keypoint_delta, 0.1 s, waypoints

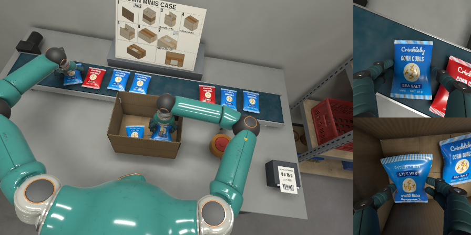R 36 887 393, 0 100 -1, -99 0 10, 60, tips 0 -42 146, 12 36 147, -12 35 147. L -429 879 678, -13 91 39, 97 3 24, 77, tips 0 47 145, 12 -46 146, -12 -47 147. Base. Camera 1745, 10 88 46, 99 -11 0

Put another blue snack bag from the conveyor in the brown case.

R500433498522500501478500506t500491500i500514500m500514500 L500497500489501496511501503t500496500i500509500m500508500 B500500500
